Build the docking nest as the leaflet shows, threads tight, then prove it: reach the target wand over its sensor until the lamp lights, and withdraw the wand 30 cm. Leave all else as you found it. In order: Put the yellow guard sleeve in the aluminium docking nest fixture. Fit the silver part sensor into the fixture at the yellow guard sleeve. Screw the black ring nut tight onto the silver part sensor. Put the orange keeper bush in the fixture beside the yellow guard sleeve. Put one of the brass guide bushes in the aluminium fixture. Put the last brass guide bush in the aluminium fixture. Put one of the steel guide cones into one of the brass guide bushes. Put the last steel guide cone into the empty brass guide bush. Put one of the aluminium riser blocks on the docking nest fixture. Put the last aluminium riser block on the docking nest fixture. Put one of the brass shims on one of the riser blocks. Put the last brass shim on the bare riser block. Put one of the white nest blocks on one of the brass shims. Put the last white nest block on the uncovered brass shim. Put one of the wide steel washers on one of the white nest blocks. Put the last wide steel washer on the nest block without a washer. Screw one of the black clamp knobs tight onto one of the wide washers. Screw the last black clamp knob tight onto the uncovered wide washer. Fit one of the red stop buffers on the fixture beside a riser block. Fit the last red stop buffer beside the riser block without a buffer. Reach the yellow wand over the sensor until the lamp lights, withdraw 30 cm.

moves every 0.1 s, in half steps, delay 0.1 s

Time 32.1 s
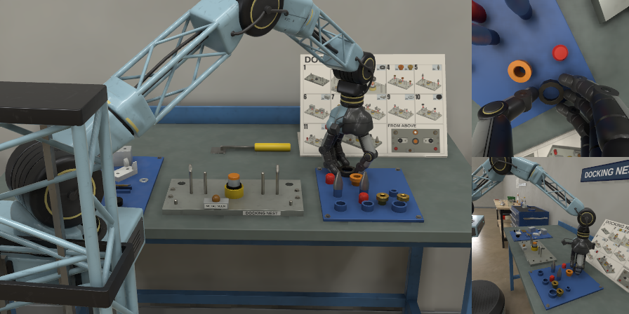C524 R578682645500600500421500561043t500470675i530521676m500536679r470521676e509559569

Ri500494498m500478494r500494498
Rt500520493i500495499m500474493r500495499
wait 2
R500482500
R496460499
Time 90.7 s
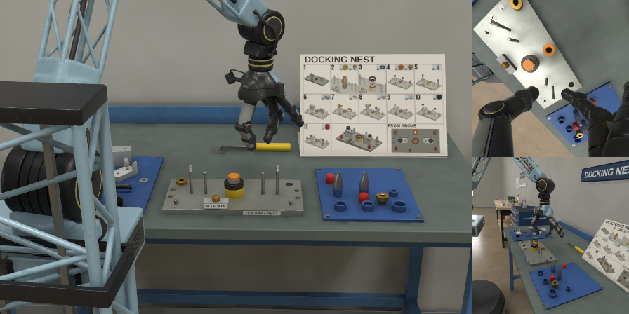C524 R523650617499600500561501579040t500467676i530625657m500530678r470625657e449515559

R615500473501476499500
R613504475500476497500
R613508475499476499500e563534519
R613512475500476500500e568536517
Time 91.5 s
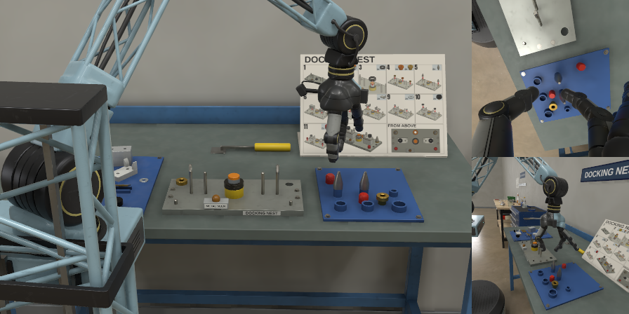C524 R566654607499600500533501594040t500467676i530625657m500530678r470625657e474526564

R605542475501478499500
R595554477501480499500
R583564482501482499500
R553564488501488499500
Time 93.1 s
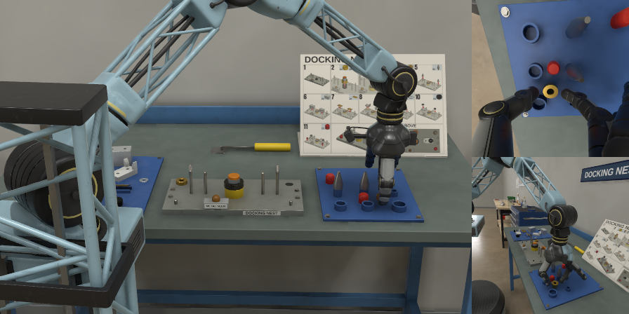C524 R592679601500600500514500599040t500467676i530625657m500530678r470625657e501548566

hold
R500498500
Rt500504500m500496500
Rt500507500m500492500
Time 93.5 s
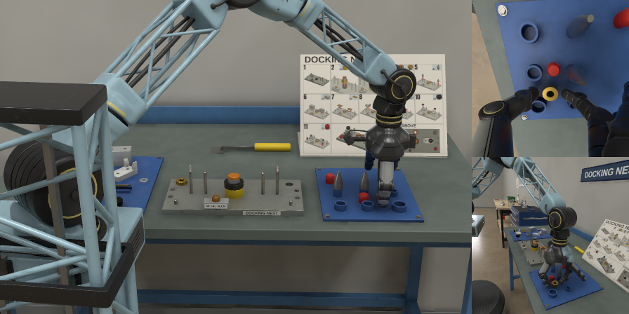C524 R592680601500600500514500599040t500467676i530625657m500530678r470625657e501548567

Rt500510500m500489500
Rt500511500m500494500
Rt500502500m500499500
Rt500503498i500499501m500493497r500498501
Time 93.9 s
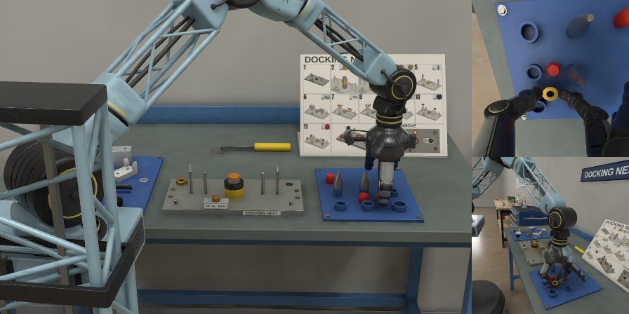C524 R592680601500600500514500599026t500475677i530625657m500524679r470625657e501548567

Rt500505497i500493506m500485494r500493506
Rt500509496m500482493r500493506
Ri500492506r500492506
Ri500492506m500485495r500492506
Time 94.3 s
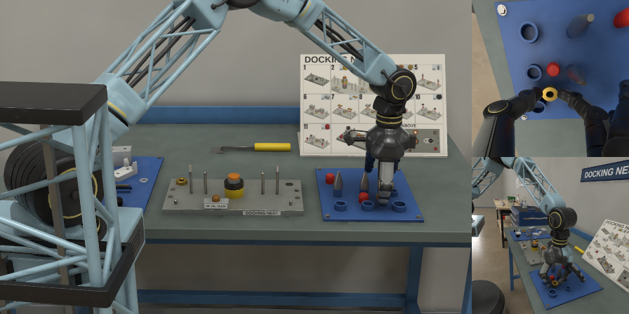C524 R592680601500600500514500599025t500474676i530619662m500522678r470619662e501548567

Ri500492506r500492506
Ri500492505r500492505
Ri500492505r500492505
R500496500i500492505r500492505
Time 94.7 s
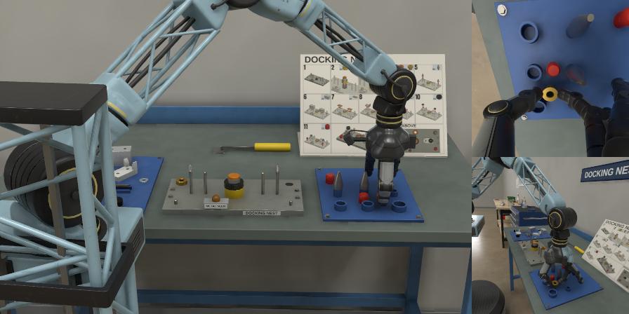C524 R592680601500600500514500599025t500474675i530609668m500522678r470609669e501548567

R500480500i500492505r500492505
R497460500i500492505r500492504e484482497
R488432505500494500500i500493504r500493504e473466492
R474414511500484500500e461454487
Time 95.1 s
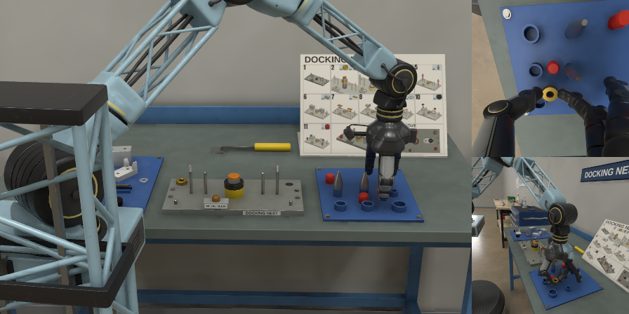C524 R591673602500600500513500599025t500474675i530599675m500522678r470599674e499545566

R453412523500470500500i500498501r500496502
R430428531500458500500
R410456541499448501500
R401478545499442501500
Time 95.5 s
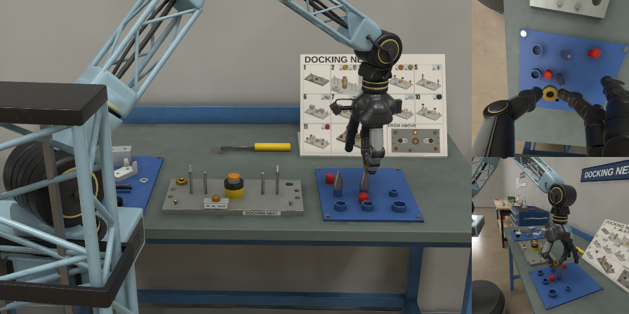C524 R581659606501600500491500600025t500474675i530597676m500522678r470595676e491536563

R398500546499440501500
R399514544500440500500
R399526544499440501500
R402534544499442501500
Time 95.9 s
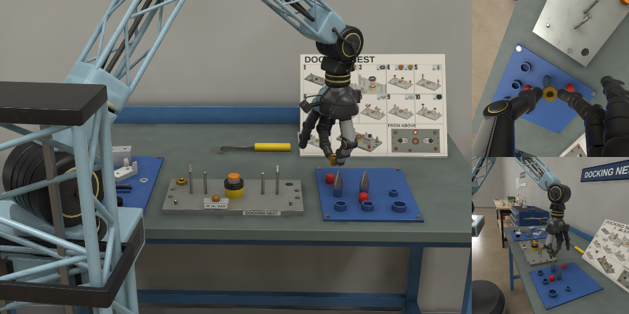C524 R561660615501600500451500587025t500474675i530597676m500522678r470595676e481528560

R409542542500446503500
R416546537501450501500
R431546530501460501500
R447546523500470500500
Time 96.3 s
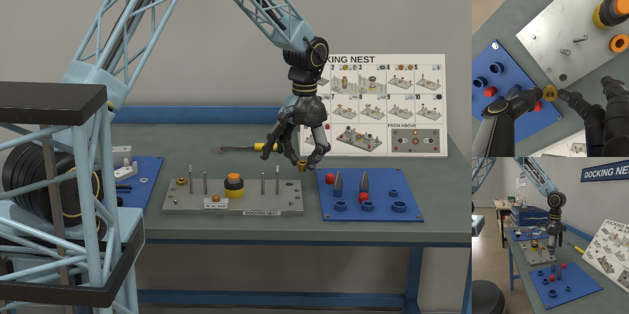C524 R543669623500600500422500563025t500474675i530597676m500522678r470595676e477527562

R468542515500482500500
R483536507500490500500e504514517
R493522502e503508511
Re502504504
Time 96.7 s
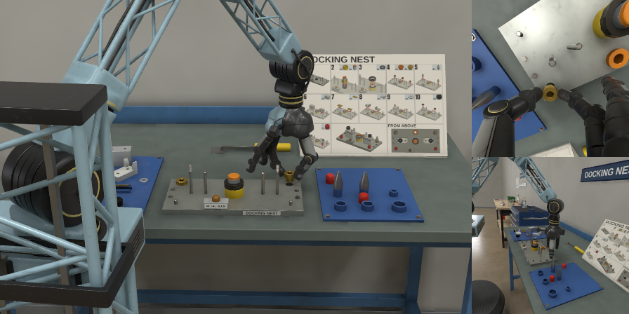C524 R537677626500600499415501553025t500474675i530597676m500522678r470595676e478529565

hold
hold
hold
R500500500
R501502501
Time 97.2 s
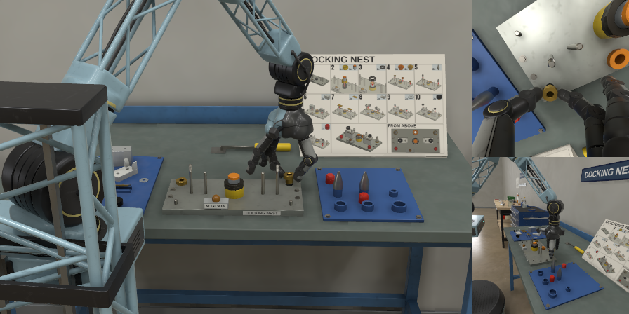C524 R537677626500600500415501553025t500474675i530597676m500522678r470595676e478529565

R501506501
R500508500
R499508499
R499508499
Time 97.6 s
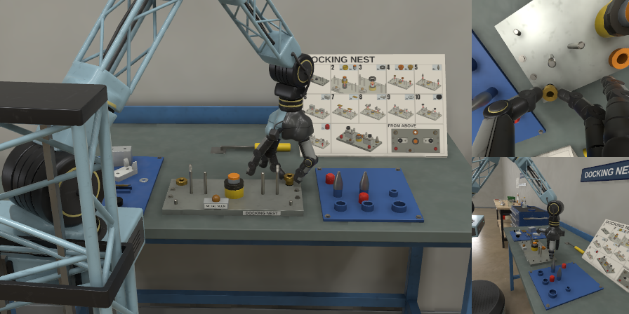C524 R537679626500600500416501553025t500474675i530597676m500522678r470595676e478530566

R500510500
R500508500
hold
hold
